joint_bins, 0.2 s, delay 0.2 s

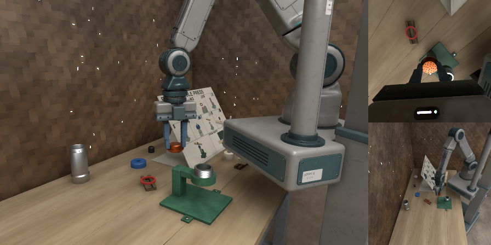R joints -61 30 17 128 -21 24 96, 157 374 163, 0 0 -100, -1 -100 0, 36. Torso joints 550. Base. Camera -492 561 390, 92 -30 -24, -31 -95 0

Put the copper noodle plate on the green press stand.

117 125 125 140 124 119 139 61 128 128 128 128
